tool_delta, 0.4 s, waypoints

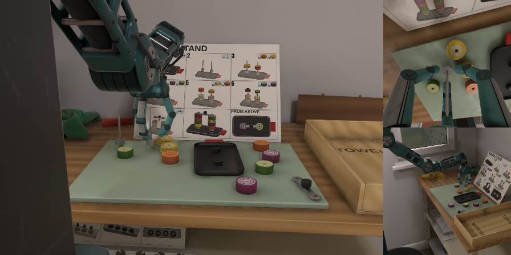R -104 271 876, 0 100 0, 69 0 -72, 36, tips 0 -26 153, 23 13 152, -23 13 152. Camera 331, 0 28 96, 100 0 0

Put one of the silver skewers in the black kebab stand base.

R500500504500500500487t500504499i497498499m503498499
